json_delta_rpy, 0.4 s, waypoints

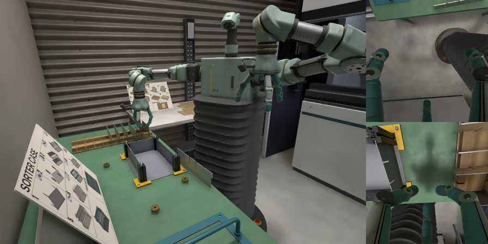R 369 -342 119, 2 3 -100, -85 -52 -3, 37, tips 0 -27 147, 23 14 147, -23 13 147. L 362 270 320, 0 0 -100, 0 -100 0, 142, tips 0 82 147, 71 -41 147, -71 -41 147. Base. Camera 1041 464 472, -75 -58 -32, -61 79 -3

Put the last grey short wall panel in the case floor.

{"right": {"position": {"x": -68.7, "y": -61.8, "z": 3.8}, "rotation": {"roll": -1.1, "pitch": 0.3, "yaw": -31.5}, "thumb": {"thumb_x": 0.0, "thumb_y": 0.3, "thumb_z": -0.3}, "index": {"index_x": -0.3, "index_y": 0.2, "index_z": 0.4}, "middle": {"middle_x": 0.6, "middle_y": 0.6, "middle_z": -0.1}}, "left": {"position": {"x": -0.2, "y": -0.4, "z": 0.2}}}
